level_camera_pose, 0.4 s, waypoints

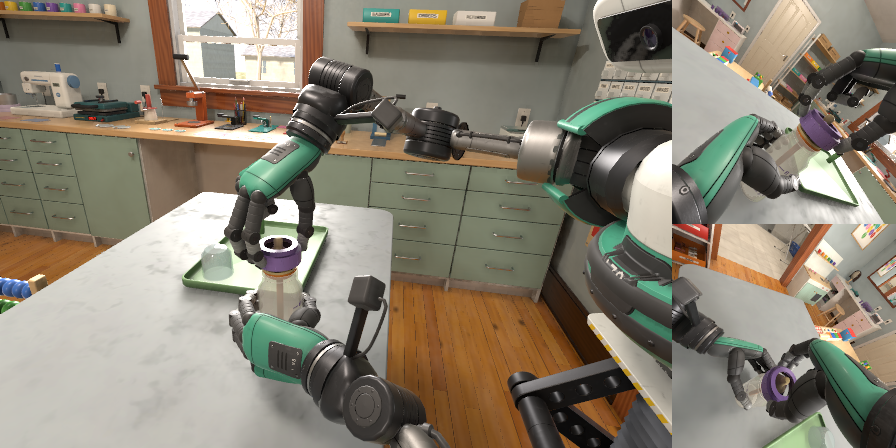R -64 210 405, 0 100 0, -77 0 -64, 50, tips 16 11 125, 24 75 125, 6 77 126, -10 43 56, -22 42 51. L -64 291 410, -8 18 98, 100 2 8, 47, tips 16 -14 124, 21 -75 125, 4 -76 125, -12 -78 121, -27 -87 110. Base. Camera 1174, 2 39 92, 100 -5 0
R484553351500600500423500436050t500500500i500500500m500500500r500500500l500500500 L484573353492518598600502508047t500500500i500500500m500500500r500500500l500500500 B500500500

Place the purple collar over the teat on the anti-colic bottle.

R484554351500600500423500436035t501522497i499489498m500489497r500499500l501499501 L484573353492518598600501508033t501464491i499520495m500514496r500505499l500499500
